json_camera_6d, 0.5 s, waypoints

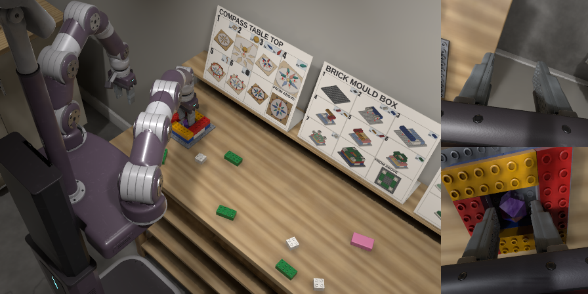R -132 -111 1956, 0 64 77, -75 -51 42, 40. L -365 -190 1920, -2 67 74, -85 -41 34, 48. Base. Camera 1448, 2 -66 -75
{"right": {"position": [-0.132, -0.111, 1.956], "rotation": [-0.658, 0.577, -0.483, -0.753, -0.505, 0.422], "gripper": 0.040}, "left": {"position": [-0.365, -0.190, 1.920], "rotation": [-0.531, 0.623, -0.574, -0.847, -0.408, 0.341], "gripper": 0.048}, "base": [0.000, 0.000, 0.000]}

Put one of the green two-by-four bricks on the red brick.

{"right": {"position": [-0.132, -0.126, 1.937], "rotation": [-0.658, 0.577, -0.483, -0.753, -0.505, 0.423], "gripper": 0.040}, "left": {"position": [-0.365, -0.190, 1.920], "rotation": [-0.531, 0.623, -0.574, -0.847, -0.408, 0.341], "gripper": 0.049}, "base": [0.000, 0.000, 0.000]}
